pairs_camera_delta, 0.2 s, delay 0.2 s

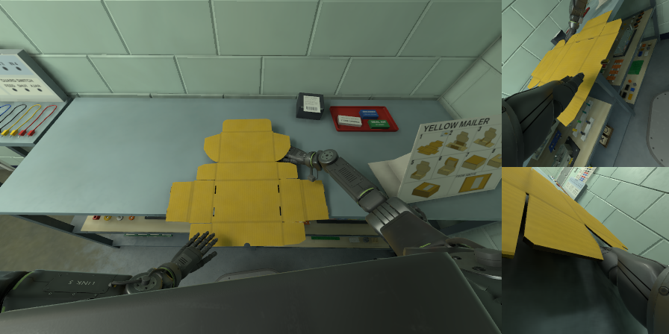R 161 -13 837, -26 36 90, -74 -67 5, 23, tips 47 87 63, 22 118 85, 4 129 86, -15 122 82, -33 103 72. L -159 295 574, 2 53 85, -52 73 -44, 24, tips 46 -87 63, 22 -120 81, 3 -128 87, -15 -122 81, -34 -104 71. Base. Head -7 56. Camera 1457, 0 -55 -83

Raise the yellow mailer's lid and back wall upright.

R: position x=+0 y=+0 z=+0 thumb thumb_x=+0 thumb_y=+0 thumb_z=+0 index index_x=+0 index_y=+2 index_z=-3 middle middle_x=+0 middle_y=+0 middle_z=+0 ring ring_x=+0 ring_y=+0 ring_z=+0 little little_x=+0 little_y=+0 little_z=+0 | L: position x=+43 y=-53 z=+37 rotation rx=+5.5 ry=+5.2 rz=+0.6 grip=+1 thumb thumb_x=+1 thumb_y=+0 thumb_z=-1 index index_x=+0 index_y=+0 index_z=+1 middle middle_x=+0 middle_y=-1 middle_z=-1 ring ring_x=+0 ring_y=+1 ring_z=+0 little little_x=+0 little_y=+0 little_z=+0 | base forward=+0 left=+0 turn_left=+0.0
